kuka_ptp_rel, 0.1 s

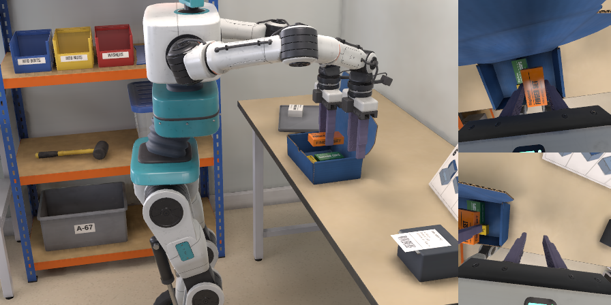R joints 109 35 -122 89 107 -70 37, 511 -213 152, 0 0 -100, 17 -99 0, 44. L joints 81 7 -88 78 81 -89 77, 472 -16 114, 0 0 -100, 11 -99 0, 51. Torso joints 389. Base. Camera 26 -1814 857, 7 92 -40, 100 -9 -2

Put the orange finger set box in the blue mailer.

R: PTP_REL {A1 -0.10, A2 0.00, A3 -0.04, A4 0.00, A5 -0.07, A6 0.11, A7 0.01}
L: PTP_REL {A1 -1.28, A2 -2.10, A3 -1.19, A4 -3.36, A5 -0.58, A6 1.81, A7 -0.21}
L: GRIP(38.5)
SET_torso({t1 1.0})
